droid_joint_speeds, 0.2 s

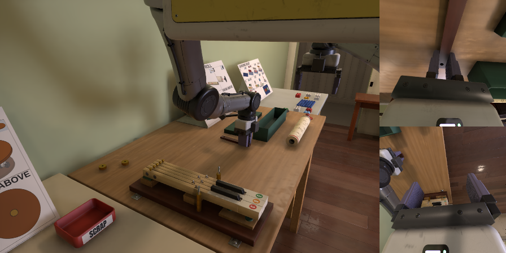R joints 48 3 -54 84 41 -110 57, 517 24 270, 0 0 -100, 0 -100 0, 94. L joints 24 9 -16 60 15 -81 92, 534 249 18, 0 0 -100, 99 -11 0, 18. Torso joints 517. Camera -351 -65 455, 78 51 -37, 54 -84 -1

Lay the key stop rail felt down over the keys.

[-0.01, 0.00, -0.01, -0.01, -0.01, 0.01, 0.00, 0.00, -0.11, 0.11, -0.06, 0.47, 0.09, -0.31, 0.12, 0.87, 0.007]
